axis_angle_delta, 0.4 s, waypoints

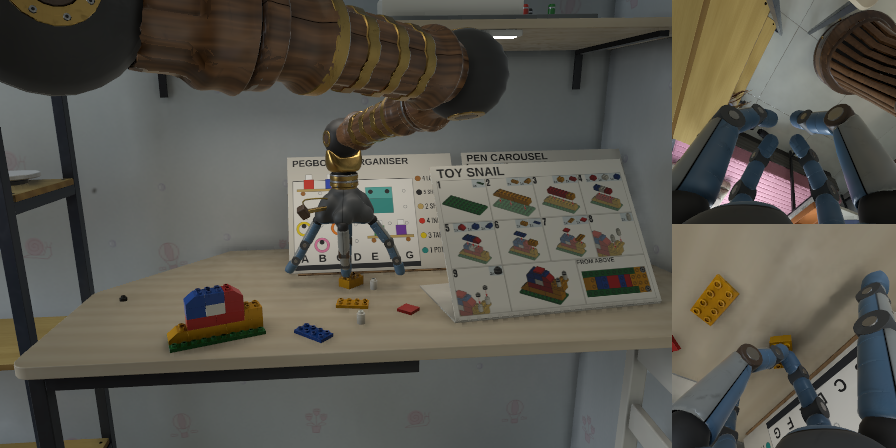R 767 -335 40, 1 -1 -100, 100 7 1, 0, tips 0 -5 178, 124 0 174, 0 7 179, -116 0 177. L 386 428 295, 0 0 -100, 0 -100 0, 30, tips 0 25 178, 25 0 178, 0 -25 178, -25 0 178. Camera -227 -487 374, 96 17 -23, 17 -99 -2

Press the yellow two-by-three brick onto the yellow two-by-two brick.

right position: -0.1 -0.1 -0.2; rotation: 0.28 0.96 -0.01 0.7; thumb: 0.0 1.3 -1.0; index: 0.8 0.0 -0.5; middle: 0.0 -2.3 -1.7; ring: -0.9 0.0 -0.4
left position: 0.0 0.0 0.0; gripper: 3.0; index: 0.0 0.0 0.0; middle: 0.0 0.0 0.0; ring: 0.0 0.0 0.0
